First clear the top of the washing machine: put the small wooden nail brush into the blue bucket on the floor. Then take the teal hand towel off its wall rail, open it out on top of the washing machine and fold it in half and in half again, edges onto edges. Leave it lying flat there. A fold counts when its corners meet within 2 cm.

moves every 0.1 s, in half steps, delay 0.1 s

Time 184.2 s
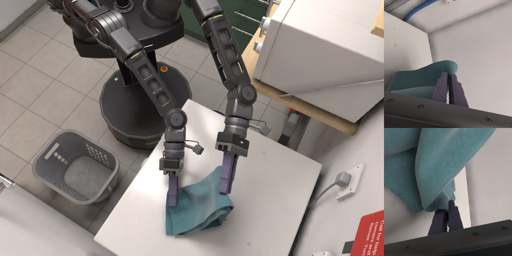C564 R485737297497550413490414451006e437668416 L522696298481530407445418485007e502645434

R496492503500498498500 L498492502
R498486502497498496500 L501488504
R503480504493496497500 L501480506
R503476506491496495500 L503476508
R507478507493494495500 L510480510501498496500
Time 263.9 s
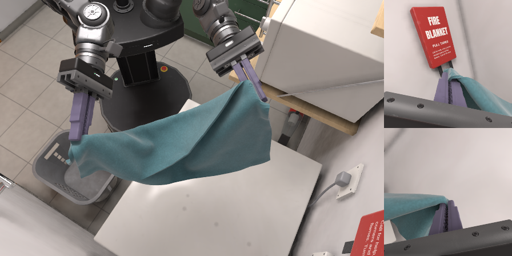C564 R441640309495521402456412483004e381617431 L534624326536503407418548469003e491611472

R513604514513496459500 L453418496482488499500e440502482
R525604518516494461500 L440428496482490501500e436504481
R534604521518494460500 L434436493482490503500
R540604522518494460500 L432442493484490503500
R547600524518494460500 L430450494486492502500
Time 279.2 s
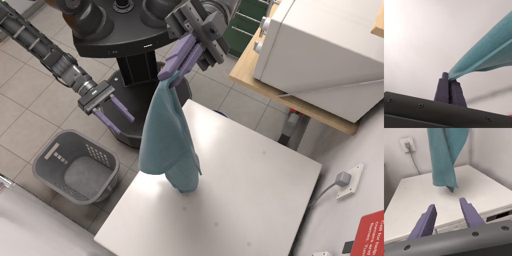C564 R448710353571534439437492423050e347630430 L490589311464476410559569458003e492621453

hold
hold
hold
hold
hold
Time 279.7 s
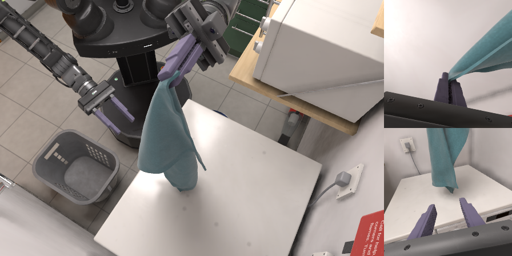C564 R448710353571534439437492423050e347630430 L490589311464476410559569458003e492621453

hold
hold
R505498493500494500500e484520491
R507498483500488502497e466540481
R510498466499478504500e440580472
R514494453499470504500e420636461
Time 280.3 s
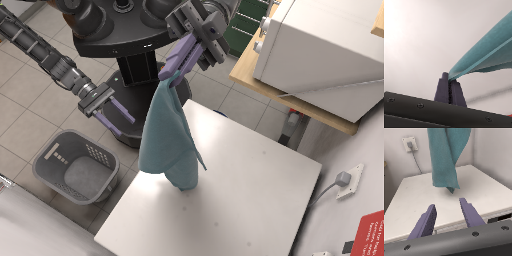C564 R449710351574535442441492420050e343634428 L490589312464476410559569458003e492621453

R508492442499470504500e427676456
R506492438497470505500
R513494443497470505500
R517500448499472504497
R527506459500480502500
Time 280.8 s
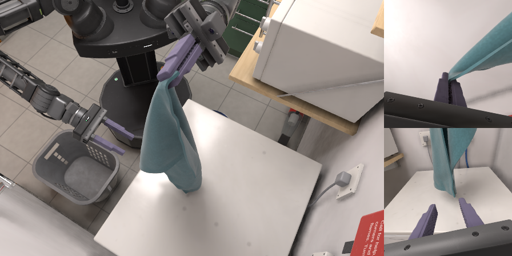C564 R452709335585538465467488407047e331675415 L490589311464476410559569458003e492621453

R537510467500490502500
R542512474500496500500
R543514480500500500497
R540516485e535514480
R539514489
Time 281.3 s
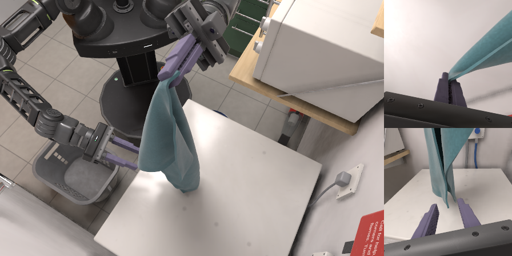C564 R462712325588539474477488403041e344685405 L490589311464476410559569458003e492621454

R535514492
R532512495498500500500
R524510498
R516506501
R508502501
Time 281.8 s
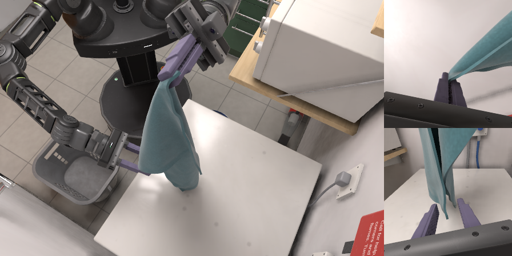C564 R471716323588539474478487403041e352688401 L490589311464476410559569458003e492621453

hold
hold
R500498502500500500460
hold
hold
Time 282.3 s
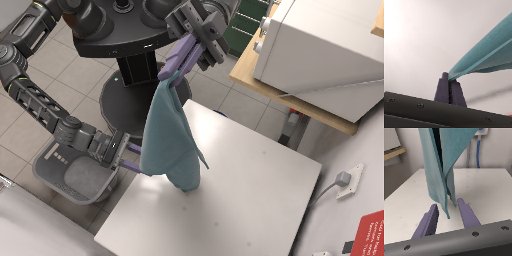C564 R472717322588539474477487403041e353688401 L490589311464476410559569458003e492621453

hold
hold
hold
hold
hold
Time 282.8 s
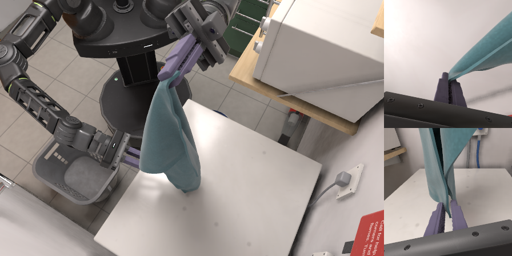C564 R472717322588539474477487403010e353688401 L490589311464476410559569458003e492621453

hold
hold
hold
hold
hold
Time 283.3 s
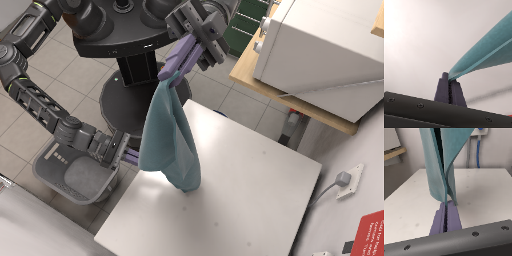C564 R472717322588539474477487403003e353688401 L490589311464476410559569458003e492621453

hold
hold
hold
hold
hold
hold
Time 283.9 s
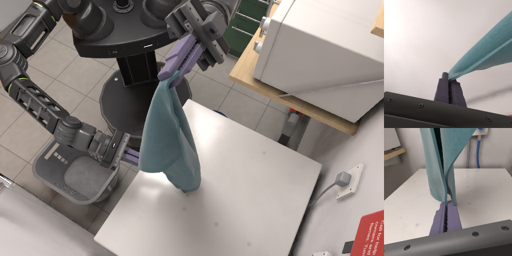C564 R472717322588539474477487403003e353688401 L490589311464476410559569458003e492621453

hold
hold
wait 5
R494490501496504499500 L509500507500496502500
R488480500489508498500 L522502512501490504500
R478468502482514499500 L538506520501484506500
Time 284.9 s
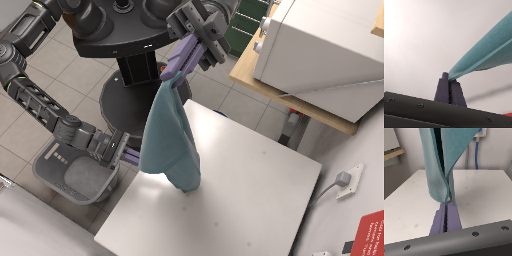C564 R471715322588538471475485404003e352687401 L492589312466476409559570460003e492621454

R470456501473520498500 L555510523501478508500e498476535
R464446500467526496500 L568512527500472512500
R462440502462526494500 L574514530502468514500
R460438505461526499500 L579522533503466516500
R458434501462530502500 L581530533503466516500
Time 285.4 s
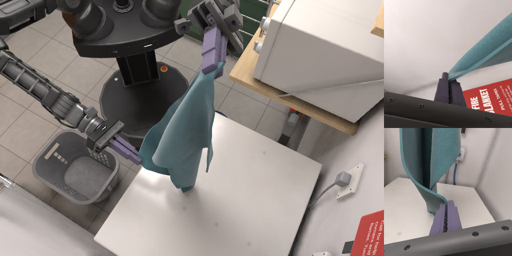C564 R462703322580523445456460420003e344663408 L509593319492475404560576475003e493614465

R457434495463534508500 L578538531505468517500e479490522
R461438495464534514500 L573542532505472519500e472492515
R467440498467534518500 L569550533504472522500
R472442501467534522500 L569554533504472522500
R474444500468534524500 L569556533504472522500
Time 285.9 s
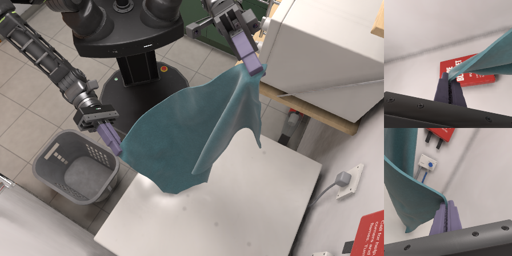C564 R451686322557507418443432454003e358632420 L529606327523480405549587494003e488611472

R476446502470532525500 L569558533504474522500
R480452503476532528500 L564558532504474524500
R485456505481532532500 L562560530504476524500
R491462506490530534500 L560564530504476524500
R497468505496530537500 L556566529504478524500e460512470
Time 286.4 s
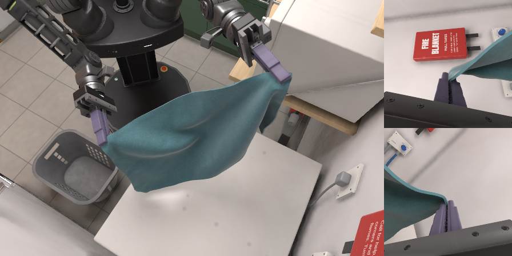C564 R444672322530498405456411488003e367623425 L547623335548492412529595507003e480611471

R501472504503530540500 L551568528504478524500
R501474504505528540500 L551570528506478523500
R501474506509526539500 L551570528508480521500
R499476506512526536500 L547568526508484521500
R499480506517520530500 L543566523511486518500
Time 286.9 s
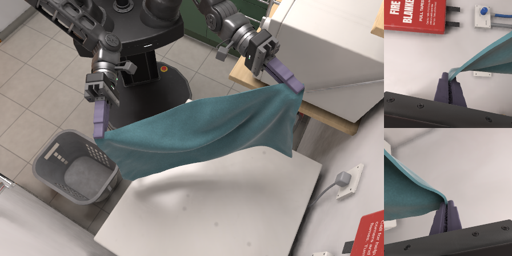C564 R443665323502508400490401492003e376619428 L562643343564509423506599516003e472614463

R499484504522512523500 L536564520515490514500
R498486502525506516500 L527556518514494508500
R498490502526502510500 L518548513513498504500
R501494504521500504500 L512534508513500504500
R501496504513500504500 L507520507509500503500
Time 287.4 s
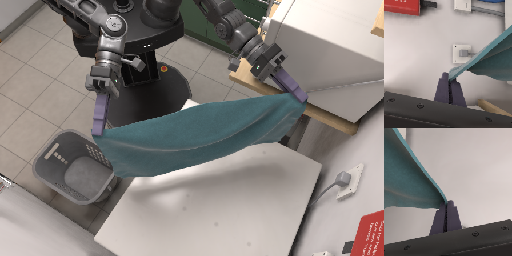C564 R443661323491529405505405471003e380618430 L570660347567524430495596528003e473617458

L503508506504500501500
R500498502502500500500
hold
hold
hold
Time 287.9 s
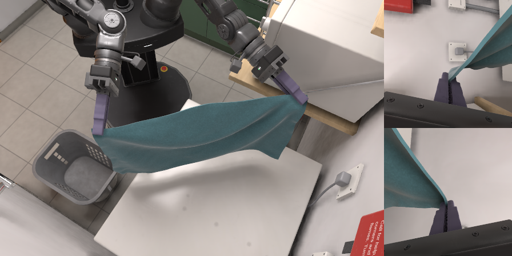C564 R444661323491533406506406467003e380618430 L571661347567526430494595531003e474618457

hold
R496498503
L498500500
hold
R498500500
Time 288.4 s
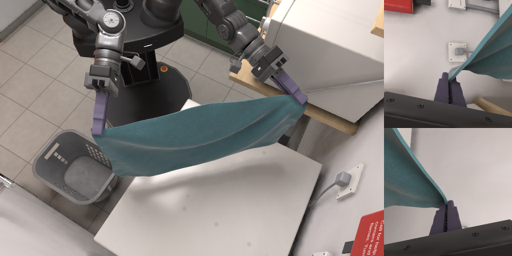C564 R443661323491533406506406467003e380618430 L571662347567526430494595531003e474618457

hold
R498498502
hold
hold
hold
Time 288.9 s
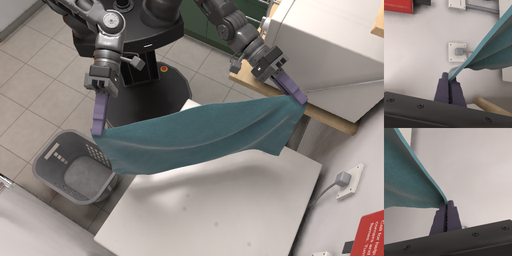C564 R443661323491533406506406467003e379618430 L571662347567526430494595531003e474618457

hold
hold
hold
hold
hold
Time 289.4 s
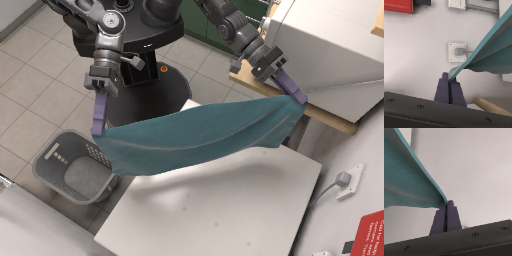C564 R443661323491533406506406467003e379618430 L571662347567526430494595531003e474618457

hold
hold
hold
hold
hold
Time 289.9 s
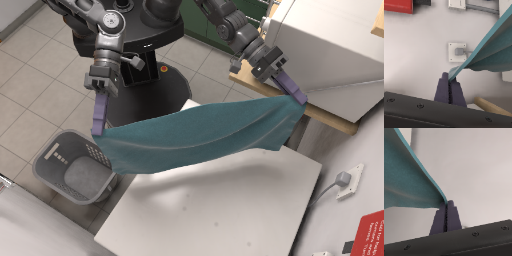C564 R443661323491533406506406467003e379618430 L571662347567526430494595531003e474618457

hold
hold
hold
hold
hold
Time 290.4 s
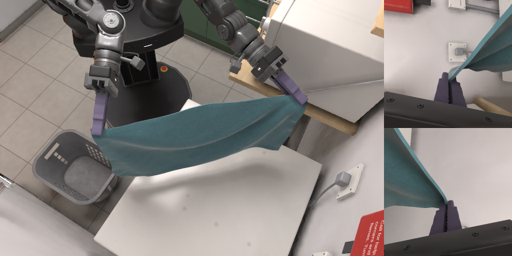C564 R443661323491533406506406467003e379618430 L571662347567526430494595531003e474618457

hold
hold
hold
hold
hold
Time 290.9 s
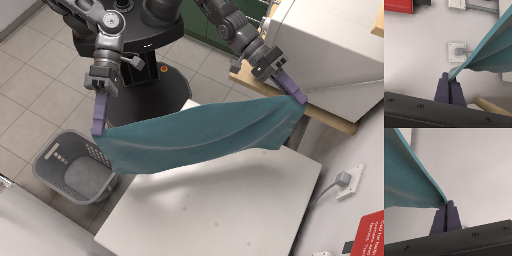C564 R443661323491533406506406467003e379618430 L571662347567526430494595531003e474618457

hold
hold
hold
hold
hold
hold
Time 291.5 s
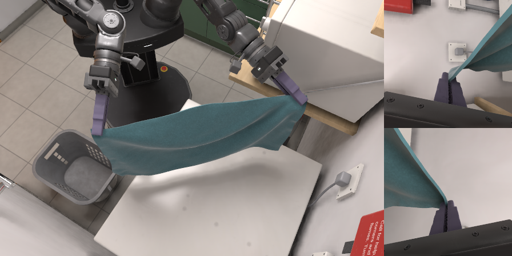C564 R443661323491533406506406467003e379618430 L571662347567526430494595531003e474618457

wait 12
R498506502 L498504502
R498516502502498500500 L500514502
R498528500506498501500 L500528502502500500500
R498538500508498501500 L500540500504500501500
R499548496508496501500 L501546496504500501500
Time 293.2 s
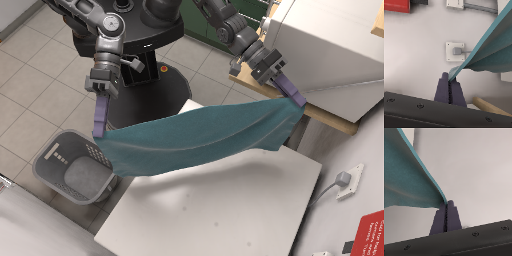C564 R443665323492535407507407465003e379618430 L571665347567527431494595531003e475618456

R500552488508496501500 L505552491504502501500
R503550479508498501500 L505550481504502501500
R505546473508498501500 L505544473505504503500
R506542462506498501500 L506542462505506503500
R506538454506500501500e513536459 L508538454502506502500
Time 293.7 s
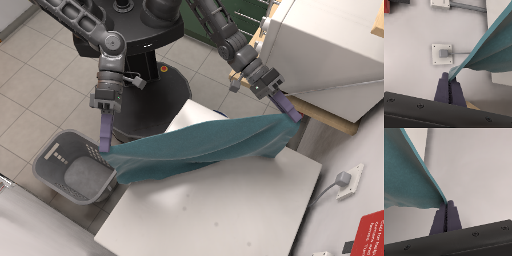C564 R444679318494542410508410457003e381622424 L573679342565531431493593535003e479623449

R507538448 L510538450498506502500
R509538446502500500500 L509536446499508504500
R511534445 L509534444496510503500
R513532443500498500500 L509534444494510503500
R512532441 L510532441494510503500
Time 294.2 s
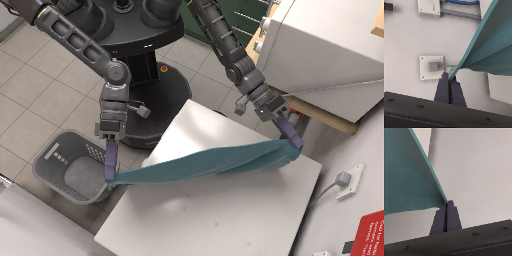C564 R446691303493546411508412454003e387633413 L575691327560532427493593535003e490633440

R510532441498498498500 L510530439492510501500
R511530443496498499500 L508528442490510502500
R511526445494500499500 L509524444490510502500
R510520454494500499500 L508520452492510499500
R508514462 L505514461492508499500
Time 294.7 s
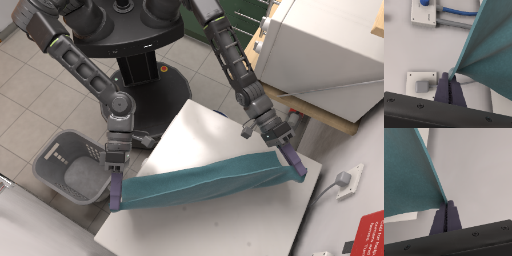C564 R449700286493544410508411456003e395646404 L578700310553528420494595530003e503648432

R503508473496498499500 L503506473494506501500
R501504484 L502504486496504501500
R499500494 L499500494
hold
hold
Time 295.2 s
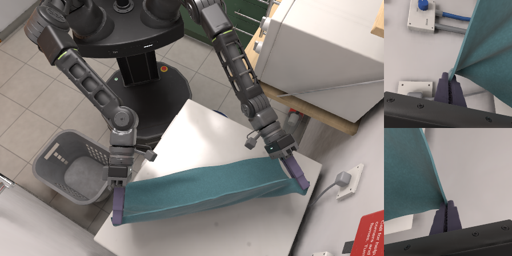C564 R451703279494542409508410458003e399653401 L580703303549525417495596526003e508657430

hold
hold
hold
hold
hold
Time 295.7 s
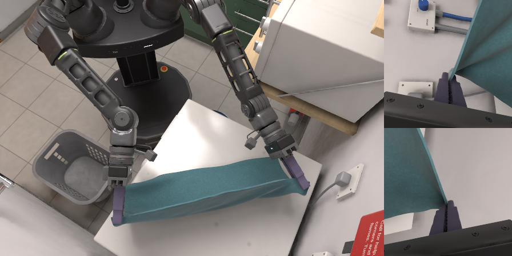C564 R451703279494542409508410458003e399653402 L580703303549525417495596526003e509658430

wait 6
R498496502 L498496502498500500500
R500490500498500498500 L500488500496502499500
R503480495496500499500 L504478497494502499500
R505468491494500499500 L505466495492502499500
R507462491493500497500 L507460493489502498500e510510500
R505466493 L507466493489502498500e510514498
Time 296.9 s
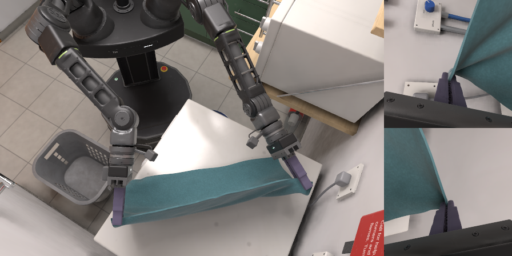C564 R452699277495539408507408461003e400653402 L581699301548521415496597522003e510658431

R503474495496498499500 L503476495492502499500e508514499
R502492498 L500492498
R498510500500500500500 L498508500500502500500
R496528503 L498526502504500501500
R497538505504500501500 L499538504506500501500
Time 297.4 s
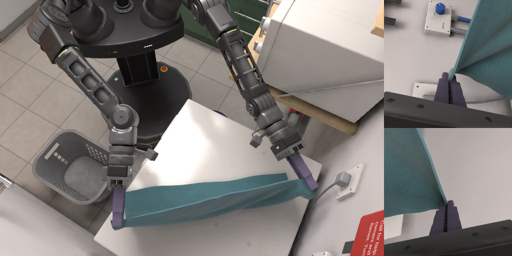C564 R453696276496537407507407463003e401653402 L582695300547517413497598517003e512660431

R497546507506500501500 L497544507508500501500
R497548509508500501500 L498548511510498500500
R496546513511500502500 L496546513513496502500
R496544515511500502500 L494542515513496502500
R496534513508500501500 L496532515510496500500
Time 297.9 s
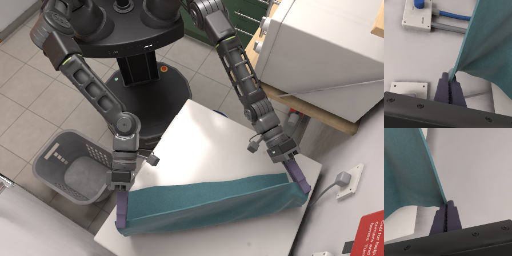C564 R453708277495543410508410457003e401657400 L582708301548525416495596526003e511663430

R496520511506500501500 L498520511508496501500
R497508507 L497508507
hold
R498498502
hold
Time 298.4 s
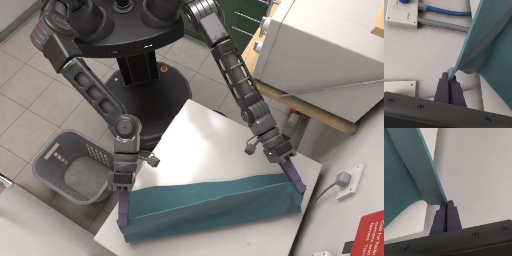C564 R452714279495547412509412453003e401658400 L581714303550530419494595532003e508664428

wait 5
R498502511502502500500 L499502506504500499500
R495508519504504501500 L498510513506500499500
R493514530506504501500 L495518519512498498500
R493522542510504500500 L496526525516496499500
R490532550513506502500 L495534529520494499500
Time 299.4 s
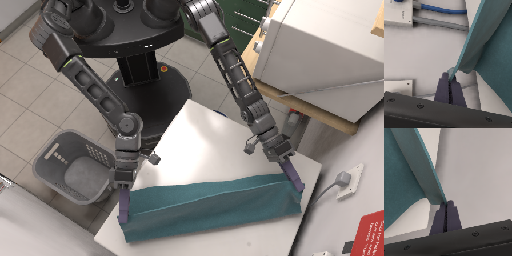C564 R452716283493549413508414450003e400656400 L581716305550534421495593536003e506663428

R491540552513504502500 L498540533522492498500
R492546550513502502500 L497540531522492498500
R492546546513502502500 L497542529522492496500
R491544544513502502500 L496542525522492496500
R492542538513500502500 L496538521518494499500
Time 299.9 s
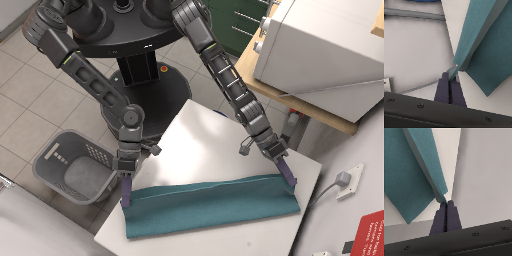C564 R450727296490558419508420441003e397653401 L580728313556548432493584553003e497665424

R493536530511500502500 L495532519516496499500
R496530523508500501500 L496528515514496498500
R497522517506500501500 L498520511510496498500
R498514511506500501500 L499512508
L499502506502500500500
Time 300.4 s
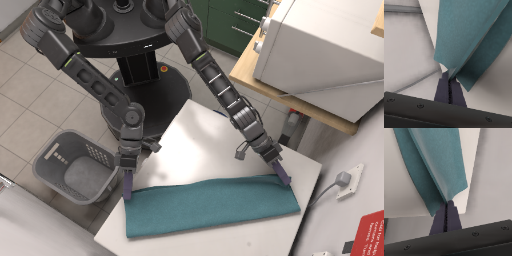C564 R449737303489565425509425434003e396654401 L580737316559556442492576564003e492672422

L499500504
hold
hold
hold
R500496500498500498500 L500488498496502501500
R500492498 L501476492490502502500
